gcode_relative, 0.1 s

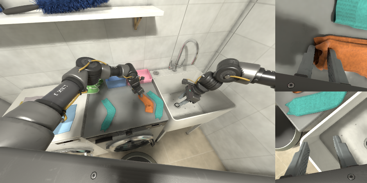R 498 -249 441, 5 34 -94, 99 -15 0, 44. L 619 25 317, 9 -27 -96, -75 -65 11, 24. Base. Head 5 50. Camera 127 6 948, 64 6 -77, 9 -100 0

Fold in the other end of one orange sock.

T2 G91 G1 X-0.8 Y-1.0 Z0.3 A0.0 B0.0 C0.0 S20.6
